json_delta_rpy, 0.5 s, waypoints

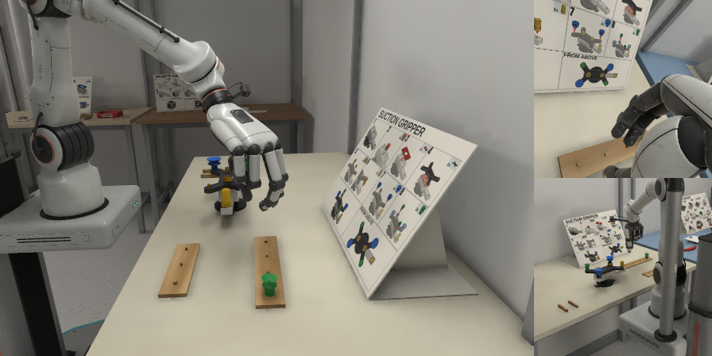R 560 -252 974, 1 -2 -100, 70 -72 2, 39, tips 21 36 176, 34 97 178, 9 97 178, -14 57 94, -30 55 84. Base. Camera 559 -977 1253, 3 95 -31, 100 -4 -2

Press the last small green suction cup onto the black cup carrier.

{"arm": {"position": {"x": 11.3, "y": -132.7, "z": -30.4}, "rotation": {"roll": -0.7, "pitch": -1.0, "yaw": 34.4}, "thumb": {"thumb_x": -0.1, "thumb_y": 0.2, "thumb_z": 0.0}, "index": {"index_x": 0.0, "index_y": 0.7, "index_z": 0.0}, "middle": {"middle_x": 0.0, "middle_y": -0.1, "middle_z": 0.0}, "ring": {"ring_x": -0.1, "ring_y": 0.3, "ring_z": -0.4}, "little": {"little_x": 0.4, "little_y": -0.1, "little_z": -0.1}}, "base": {"forward": 0.0, "left": -0.1, "turn_left": 0.0}}
